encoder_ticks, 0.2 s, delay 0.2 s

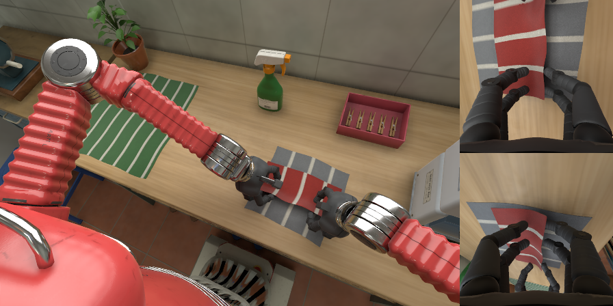R joints 104 70 -109 139 75 -61 -106, 398 -212 28, 22 28 -93, -97 7 -21, 25, tips 18 -20 146, 18 20 146, -18 20 147, -18 -20 147. L joints 112 15 -113 119 -102 52 -78, 410 -64 28, 17 -31 -94, -98 8 -20, 24, tips 19 20 147, 18 -20 147, -18 -20 146, -18 20 146. Torso joints 334. Camera 201 -158 687, 36 32 -88, 40 -90 -16
3236,2849,813,3628,2907,1358,837,25,18,-20,146,18,20,146,-18,20,147,-18,-20,147,3325,2224,763,3406,883,2637,1162,24,19,20,147,18,-20,147,-18,-20,146,-18,20,146,334

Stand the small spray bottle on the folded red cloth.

3275,2851,806,3636,2982,1335,828,25,18,-21,146,18,21,146,-18,21,146,-18,-21,146,3348,2227,770,3415,958,2630,1140,24,19,20,147,18,-20,147,-18,-21,146,-18,21,146,333
